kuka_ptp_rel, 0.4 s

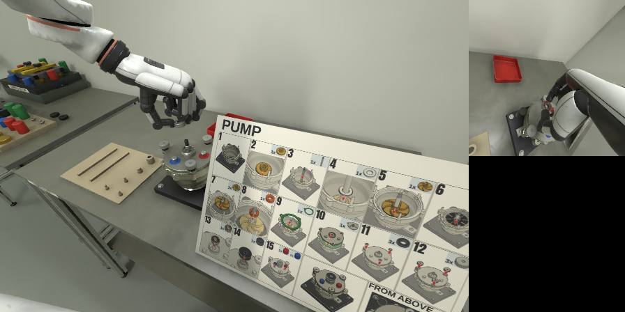R joints -18 11 117 -67 67 94, 577 19 1037, 3 -4 -100, 43 -90 5, 11, tips 25 43 154, 25 87 156, 9 64 89, -14 60 79, -31 60 72. Torso joints 586. Camera 136 -216 1321, 76 17 -63, 18 -98 -5

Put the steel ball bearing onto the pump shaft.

PTP_REL {A1 1.36, A2 -3.99, A3 6.99, A4 -0.91, A5 -3.31, A6 3.03}
GRIP(0.0)
